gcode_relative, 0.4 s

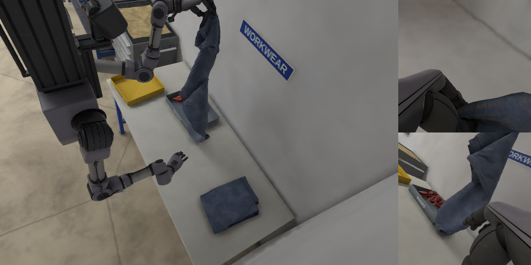R 427 -192 1052, 35 24 -91, 75 51 42, 96, tips 15 -12 123, 26 103 125, 5 106 125, -16 106 122, -40 102 103. L 657 46 1842, 77 -49 -42, -35 23 -91, 3, tips 14 -32 124, 21 -50 126, 5 -50 127, -11 -46 121, -28 -48 109. Base. Camera 16 -784 2415, 39 43 -81, 86 -49 16

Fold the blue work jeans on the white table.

T2 G91 G1 X0.0 Y0.0 Z0.0 A0.0 B0.0 C0.0 S0.0
